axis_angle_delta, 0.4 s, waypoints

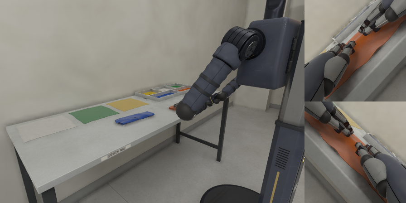R 504 -104 763, 36 20 -91, 78 46 42, 30, tips 55 104 74, 27 144 97, 5 154 102, -18 145 97, -40 123 85. L 488 35 763, 41 -8 -91, -89 19 -41, 30, tips 55 -104 74, 26 -143 97, 4 -153 102, -18 -145 97, -40 -123 85. Base. Camera -277 908 1211, 76 -58 -29, -61 -80 0

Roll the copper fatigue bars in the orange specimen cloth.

right position: -0.8 -0.1 1.7; rotation: -0.41 0.91 -0.08 0.6; gripper: 2.9; thumb: -0.1 0.0 0.0; index: 0.0 -0.1 0.1; middle: 0.0 -0.1 0.0; ring: 0.0 0.0 0.0; little: 0.0 0.1 -0.1
left position: -0.8 -0.1 1.7; rotation: 0.18 0.92 0.34 0.8; gripper: 2.9; thumb: 0.0 0.0 0.0; index: 0.0 0.0 0.0; middle: 0.0 0.1 0.1; ring: 0.0 0.0 0.0; little: 0.0 0.0 0.0
